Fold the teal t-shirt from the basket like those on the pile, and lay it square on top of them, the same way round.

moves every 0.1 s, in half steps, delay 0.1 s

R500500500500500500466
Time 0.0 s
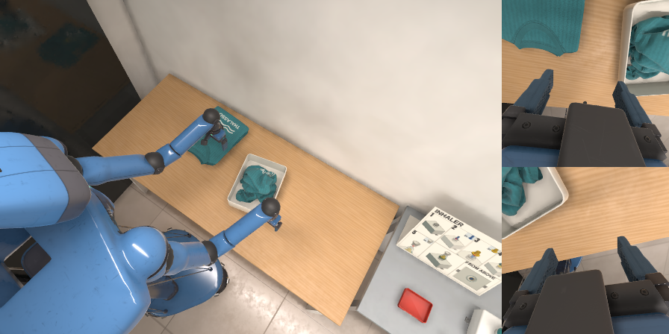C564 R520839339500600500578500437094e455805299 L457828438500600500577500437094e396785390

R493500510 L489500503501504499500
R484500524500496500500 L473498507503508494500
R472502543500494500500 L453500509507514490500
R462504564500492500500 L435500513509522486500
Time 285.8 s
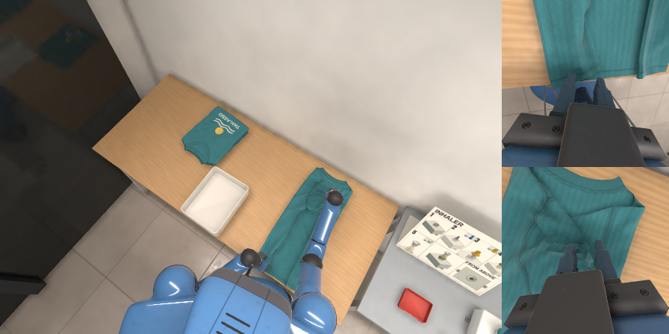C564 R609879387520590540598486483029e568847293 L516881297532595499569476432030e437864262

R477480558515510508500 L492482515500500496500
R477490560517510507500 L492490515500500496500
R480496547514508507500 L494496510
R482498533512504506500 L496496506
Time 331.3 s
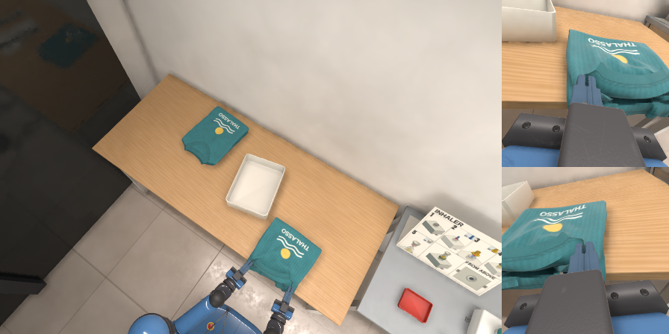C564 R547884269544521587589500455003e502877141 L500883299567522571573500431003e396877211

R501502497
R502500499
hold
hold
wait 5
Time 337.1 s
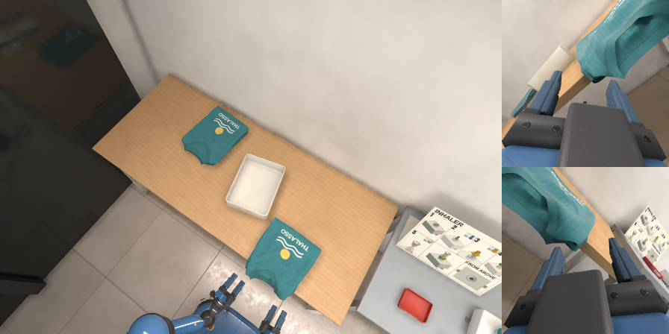C564 R534891247551500586547416472069e516868120 L485891281564500577542584466070e374868216

R499518498491502468500 L500516500528496520500
R500518500491502468500 L500516500528498520500
R500520500489502466500 L499516498526498521500
R497520499489504466500 L501518497526496521500
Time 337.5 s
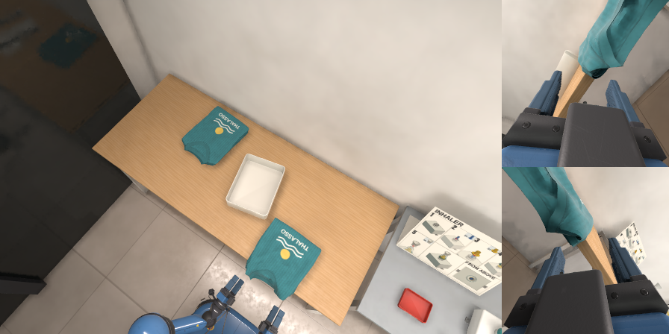C564 R534895247552493585523405479069e517869123 L485895281562493578528595486070e376870218

R497518499491504468500 L502520499528496520500
R497518502490502471500 L502520499526498521500
R498516501491502475500 L500516500521498517500
R498512501495502482500 L501512497515498512500
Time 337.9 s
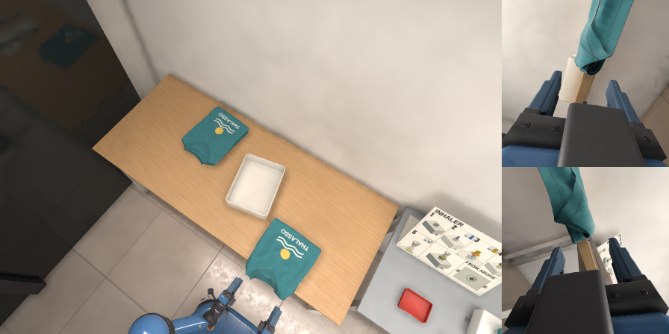C564 R533899247552488585499401486069e517871126 L486899281562488577512599506070e379871219

R498506501498500489500
L500502500501500502500
hold
hold
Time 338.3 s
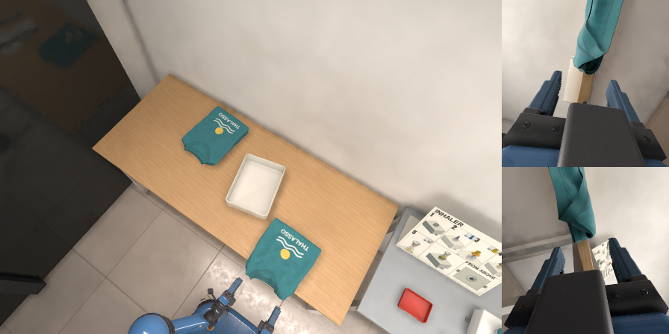C564 R533901247551486585492401488069e517872128 L486900281562486577509599511070e380872220

R506504506506502498500 L504506507505500497500
R512510514513504494500 L509512513512498492500
R517512522519504489500 L517514522517496486500
R522510529523504487500 L523512528522498483500
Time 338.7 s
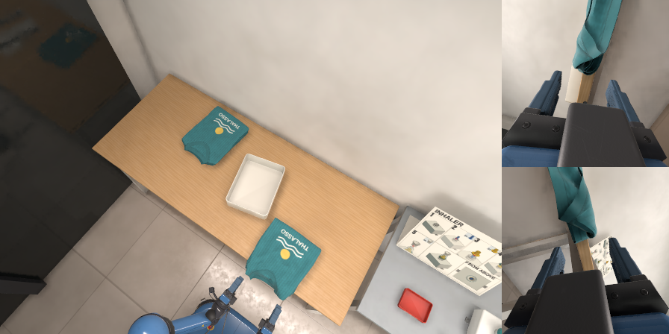C564 R535902249552478583489402482069e515873131 L487902282561479577513598517070e383873219

R525504534523504484500 L524502532524498482500
R526496535523504484500 L525494534524498482500
R526486535524502486500 L525486534522498483500
R523480535523500487500 L524480532519500485500
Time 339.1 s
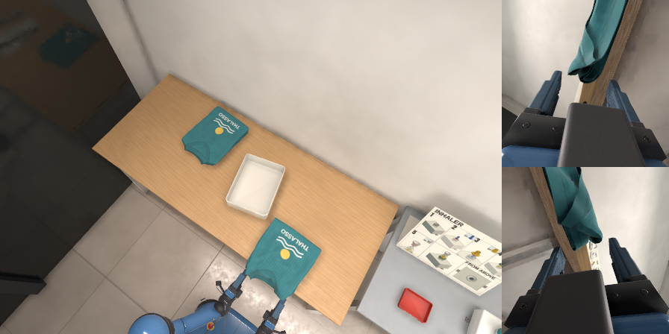C564 R540902256550458575477409465069e508879145 L493902290555457572526590534070e400879220

R518480527513500491500 L519480525512500492500
R514482517 L513482520505500497500
R508484509 L507484510
R502486506 L503486505
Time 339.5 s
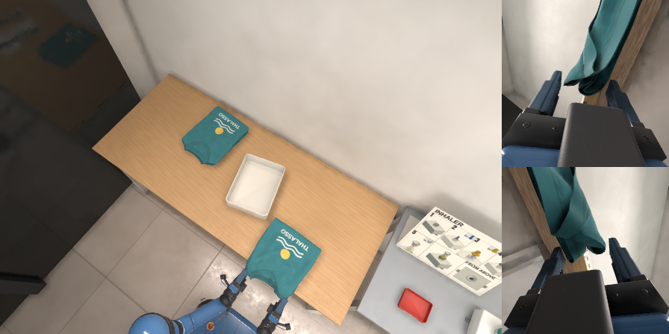C564 R544898261548449571472414457069e507881155 L496898295552448568531586541070e410881223

R499492503
hold
hold
hold
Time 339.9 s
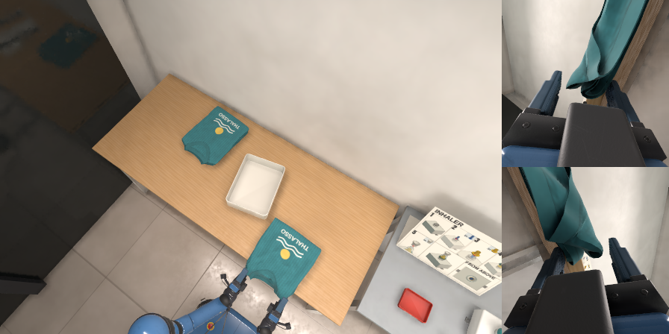C564 R544897262548449572472414457069e507881155 L497897295552448568531586541070e410881223

hold
R502494499498500501500 L500492500497500502500
R502488499495500503500 L499484503493500504500
R503484501489500505500 L499480503490498507500
R503480501486498507500 L501478502487498509500
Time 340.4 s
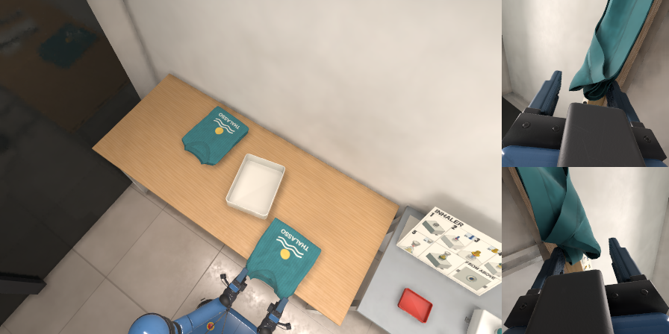C564 R544895262548451572473413459069e507880153 L497895296553451569530587539070e407880222

R503480501483498511500 L501480502484500513500
R501482502482500512500 L501482504483500514500
R501484504482500512500 L502484506482500512500
R502488506483500511500 L503486505482500512500
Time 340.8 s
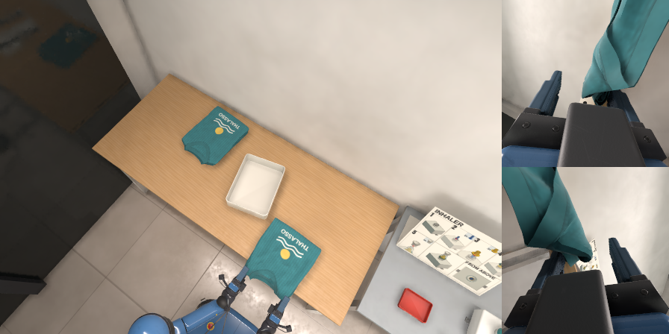C564 R545891262551464578480407470069e506879145 L497891296556464575521593529070e400879218

R503492505487500509500 L503490505486500512500
R502494503490500507500 L504494502491500508500
R501496502 L503496501495500503500
R500498500498500501500
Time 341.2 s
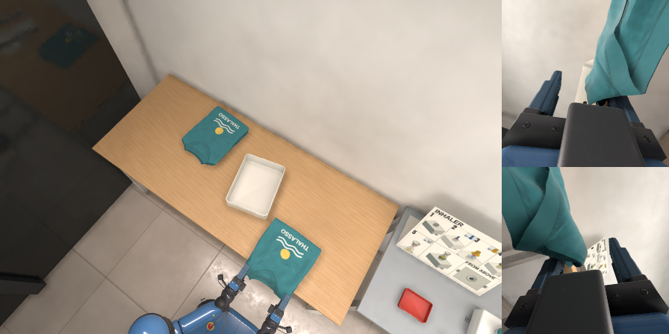C564 R545889263553476581487403480069e506877141 L498889297559477578513597519070e396878216

hold
hold
hold
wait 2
R499496498496500501500 L499496498498500501500
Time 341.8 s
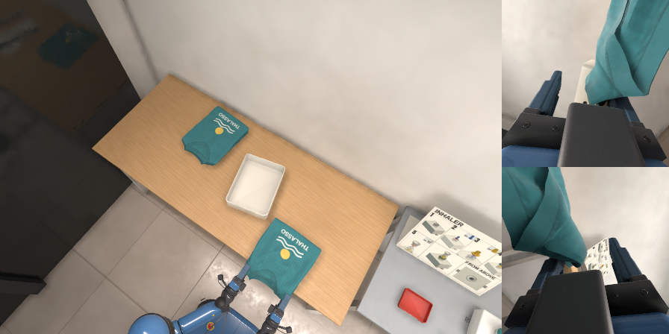C564 R545889263553477581488403481069e506877140 L498888297559478578513598518070e396877216

R495492496494500502500 L497494495495500503500
R493490493493500504500 L496494493493500504500
R493490493493500504500 L497492495493500504500
R496490493493500504500 L497492495495500503500
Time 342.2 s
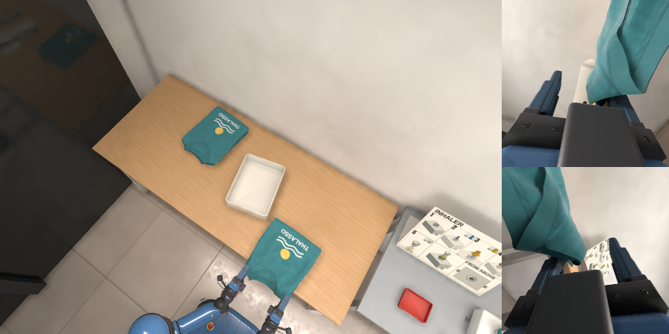C564 R545888263554481582490402485069e506876138 L497888296559482579511598515070e394877215

R497492495495500503500 L497494495495500503500
R498496497497500502500 L498496497
R499498498
hold
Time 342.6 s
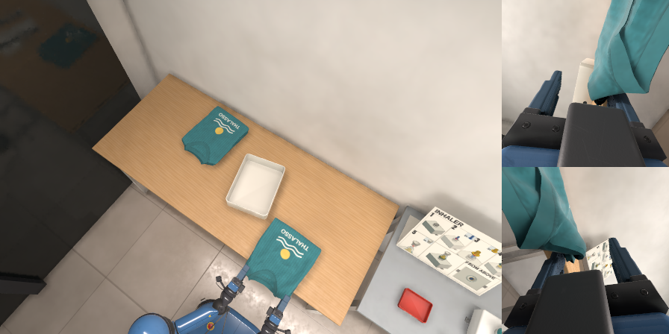C564 R544886261554486583492401488069e506876135 L497886295560486579509599511070e392876215

hold
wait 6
L501504502500500500460
L502510503498502501460
L502514503498502501460
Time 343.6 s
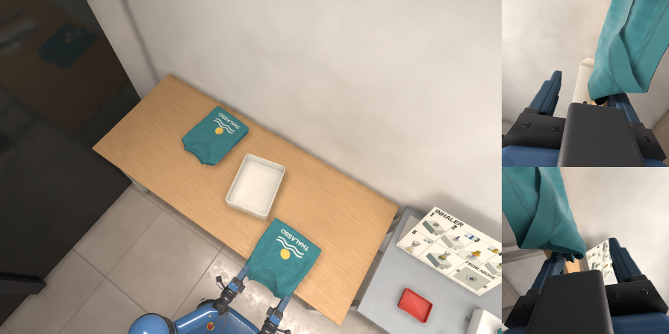C564 R544886261554486583492401489069e506876135 L497887296560486579509599511070e392876215

L501518502500500500500
L501522502
L503524501500500500460
L501520502500500500460
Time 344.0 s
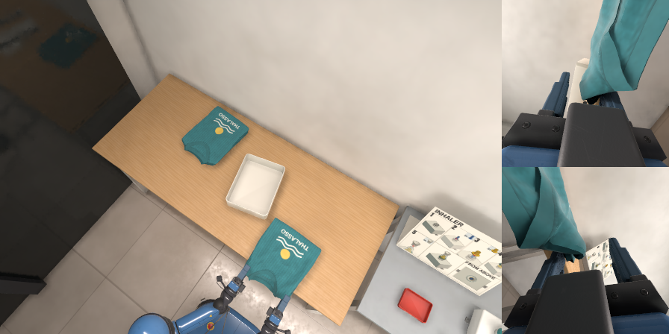C564 R544886261554486583492401489069e506876135 L497891296560486579509599511040e393877215

L501514502
L501508502
hold
hold
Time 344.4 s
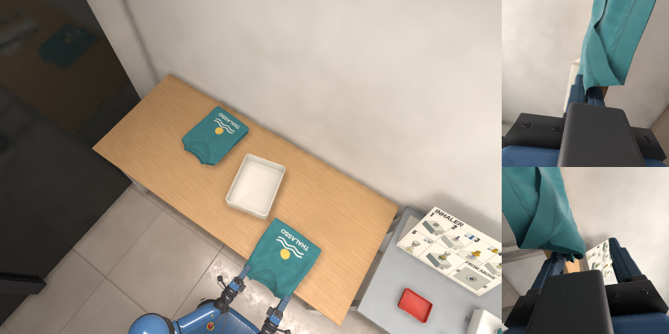C564 R544886261554486583492401489069e506876135 L498894296560486579509599511008e395877216

hold
hold
R498506494505500497500
R498512489512500492500
R494518487518500488500
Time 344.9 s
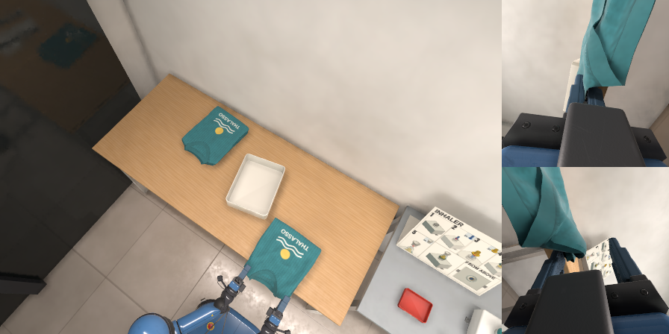C564 R544887260554483582490401486069e506876135 L498894297560486579509599511008e395877216

R491524487524500486500
R492528488528500484500
R493532490527500482500
R494534492527500482500
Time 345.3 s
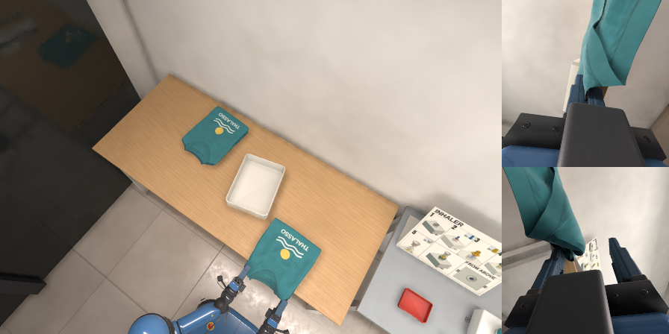C564 R542893258551462577479407468069e507877140 L498894296560486579509599511008e395877216

R497532495525500483500
R501530502525500483500
R504526507523500484500
R508514512521500488500
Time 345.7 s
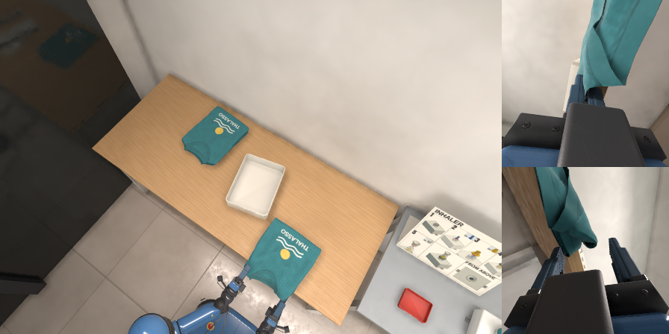C564 R541900257544442568468419451069e507881156 L498894296560486579509599511008e395877216

R510498515516500492500
R509484513510502493500
R506476508505502497500
R502474503
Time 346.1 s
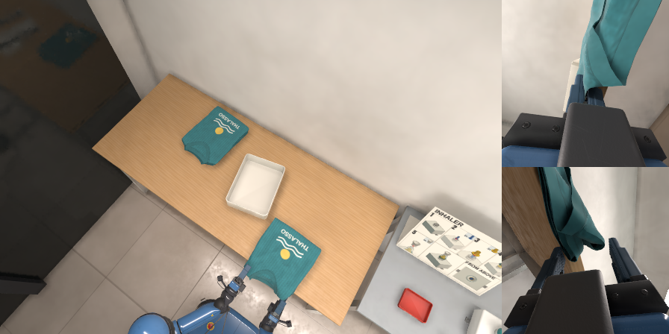C564 R543899260540432561463427443069e509882169 L498894297560486579509599511008e395877216

R501476497
R501478497
R500480500
R500486500
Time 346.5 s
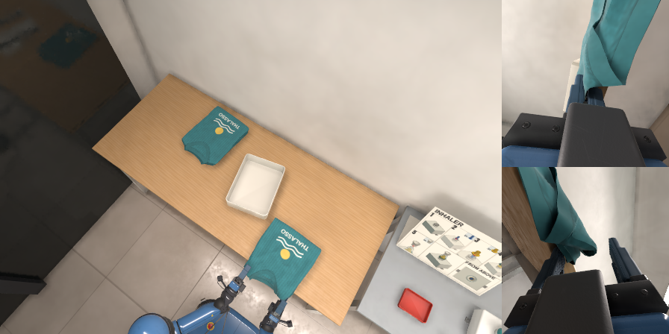C564 R543894260540432561463427443069e508882165 L498894296560486579509599511008e395877216

R500490500
hold
hold
hold
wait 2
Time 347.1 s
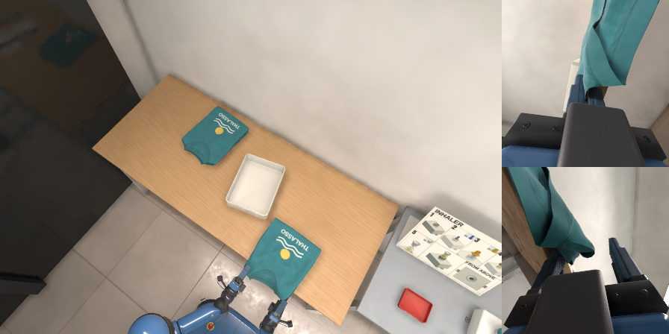C564 R543892260540432561463427443069e508881163 L498894297560486579509599511008e395877216

hold
R499500498498500501500 L500492500498500504500
R499500498495498503500 L500482500494500506500
R498502497492498506500 L499472498492498506500
R498502497489500505500 L501464497488498508500
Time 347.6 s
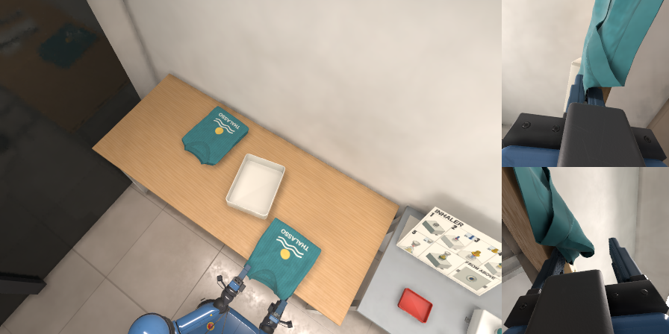C564 R543892260541434563464425445069e508881162 L498892297560490579506600508008e394877215

R499504498489500505500 L503462498488500511500
R501504502488500508500 L505462497488500511500
R502504503487500509500 L502462496488500511500
R501504502487500509500 L502464496488500511500
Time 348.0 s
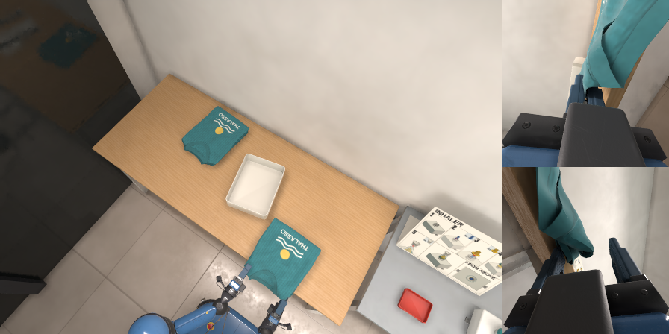C564 R543893260544442569468418452069e507881156 L498883296560502580499600499008e391876215

R500502500490500507500 L501470497490500507500
R498500501493500504500 L501480497493500504500
L502490499
R500500500498500501500 L500496500498500501500
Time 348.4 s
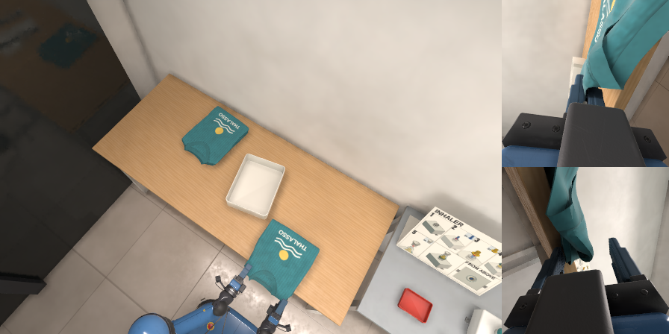C564 R543893260547449572472414457069e506880151 L499878295560510579494600492008e391876215

hold
L500500500
hold
hold
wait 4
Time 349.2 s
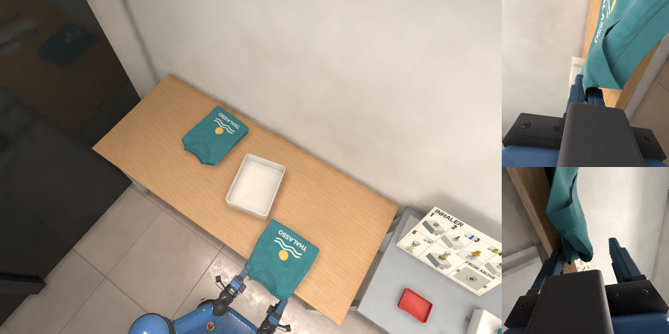C564 R543894260547450573473414458069e506880151 L499878295560510579494599492008e391876215

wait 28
R497504502
R492508506
R480508513498500501500
R468506521497502502500
R460502529
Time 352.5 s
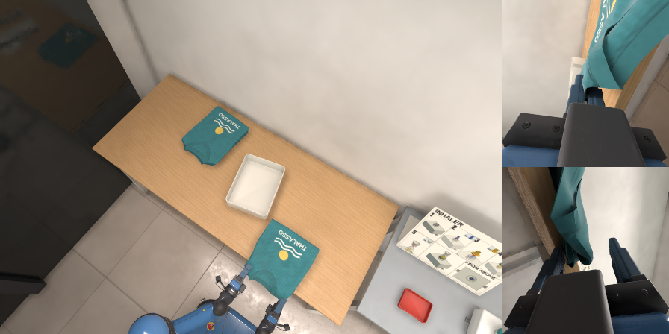C564 R541895262547450573473413458069e507880152 L499878295560510579494599492008e391876215

R457498533497500502500
R461496531495498503500
R467490529492500503500
R477482527489500505500
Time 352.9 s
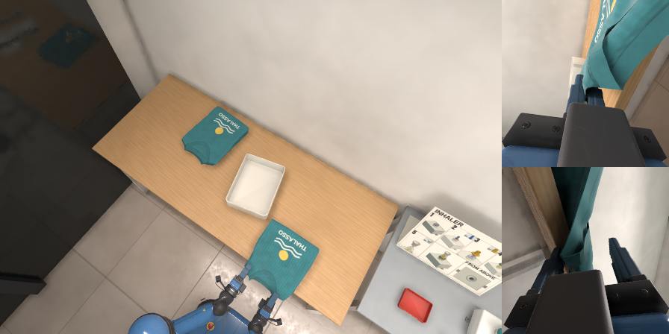C564 R532895268549453574475412461069e510881157 L499878295560510579494599492008e391876215

R489478524487500509500
R497476514485500510500
R500474507483500511500
R502472506483500511500
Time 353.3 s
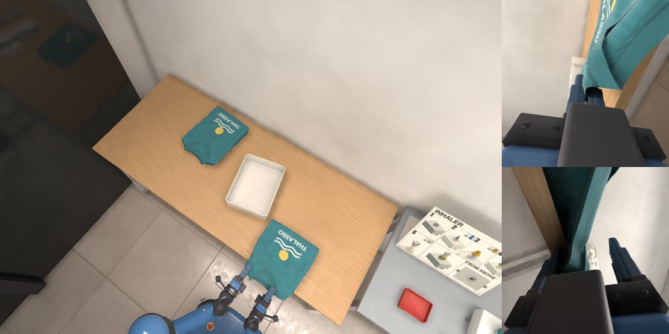C564 R529891273551462577479408468069e511881155 L499878295560510579494599492008e391876215

R504476507485498510500
R511480505485500510500
R516486502487500509500
R522492497492500506500
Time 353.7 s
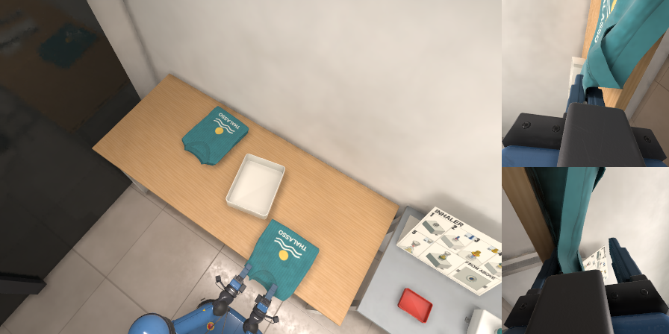C564 R531886275554478581488403481069e512880150 L499878295560510579494599492008e391876215

R528498491
R530500484498500501500
R528500481
R527500479
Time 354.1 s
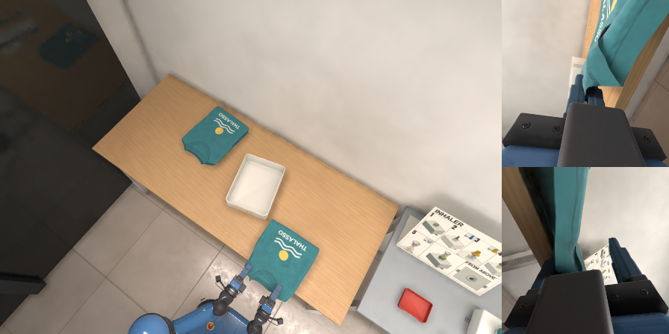C564 R536885273554483582491401486069e510879146 L499878295560510579494599492008e391876215

R529500478
R529500478
R528500477
R522498483
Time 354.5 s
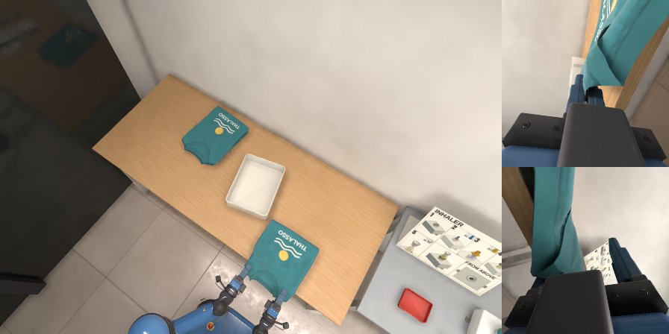C564 R542885268554483582491401486069e508878142 L499878295560510579494599492008e391876215

R517498489
R508500494
hold
hold
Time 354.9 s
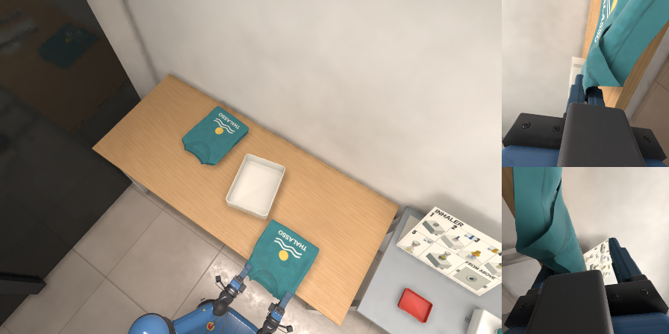C564 R546885265554483582491401486069e506877140 L499878295560510579494599492008e391876215

R500500500
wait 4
R502504499498500501460
R504508499497500499460
R504512499497498499460
R504518499
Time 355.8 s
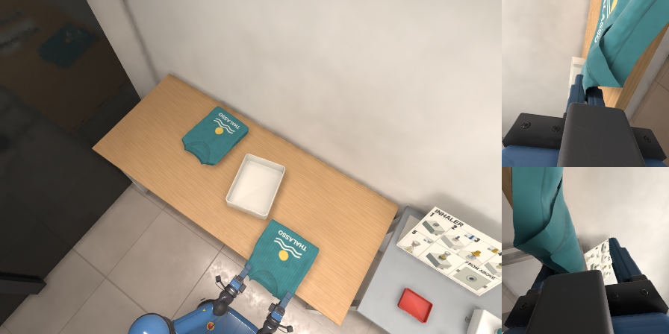C564 R547886265554484582491401487069e505877140 L499878295560510579494599492008e391876215

R506524501
R504522502500502500460
R503520501500502500460
R501514502500500500490
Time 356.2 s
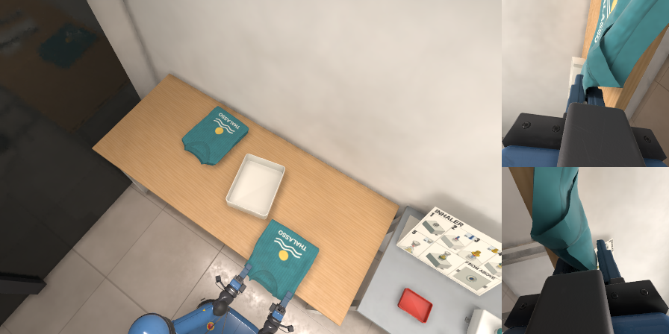C564 R547890266554484583491401487028e505877141 L499878295560510579494599492008e391876215

R501506502500500500493
R500502500500500500494
R500500500500500500494
R500500500500500500491
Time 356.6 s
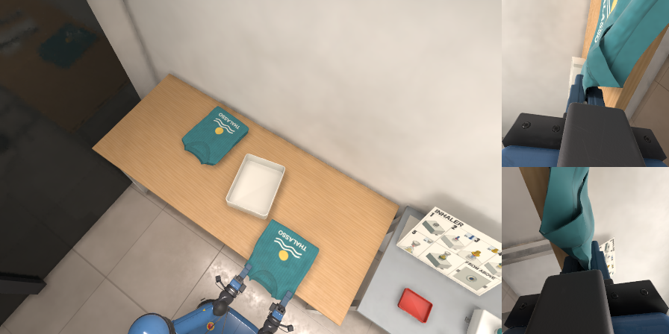C564 R548892266554484583491401487018e505878142 L499878295560510579494599492008e391876215

R500498500500500500492
R500498500500500500494
R500500500500500500494
R500500500500500500494
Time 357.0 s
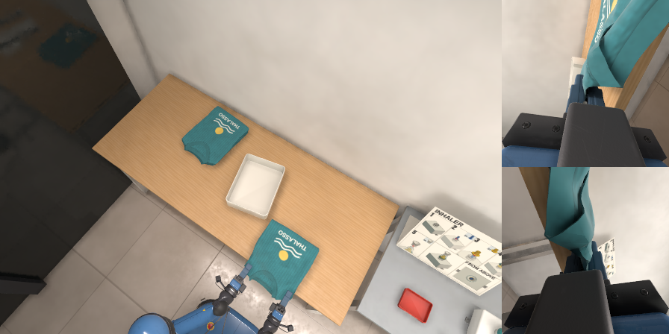C564 R548892266554484583491401487011e505878142 L499878295560510579494599492008e391876215

R500500500500500500494
R500498500500500500494
hold
R499500498
hold
